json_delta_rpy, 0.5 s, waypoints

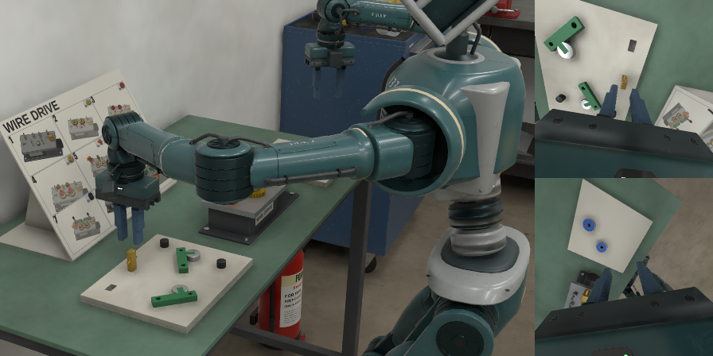R 387 -332 186, 0 0 -100, -77 -64 0, 45. L 527 323 76, -1 -1 -100, 100 0 -1, 23. Base. Camera -234 1415 791, 37 -83 -41, -91 -42 3

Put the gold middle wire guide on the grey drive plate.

{"right": {"position": {"x": -0.1, "y": -0.1, "z": -0.2}}, "left": {"position": {"x": -0.2, "y": -1.1, "z": -40.2}, "rotation": {"roll": 0.1, "pitch": -0.2, "yaw": 0.5}, "grip": 0.30}}
